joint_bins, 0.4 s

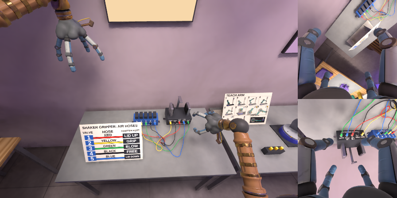R joints -74 -24 89 118 45 -76 -53, 638 -398 238, 63 26 -73, 41 69 59, 119, tips 0 -69 179, 69 0 179, 0 69 179, -69 0 179. L joints 46 107 -78 76 -76 105 -57, 764 335 676, 0 0 -100, 0 -100 0, 195, tips 0 110 179, 110 0 179, 0 -110 179, -110 0 179. Torso joints 533. Base. Camera 119 -3 982, 72 -3 -70, -4 -100 0

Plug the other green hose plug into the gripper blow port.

99 105 148 149 135 97 145 156 128 128 128 128 128 128 128 128 128 128 128 128 128 128 128 128 128 128 128 255 128 128 128 128 128 128 128 128 128 128 128 128 128 128 128 128
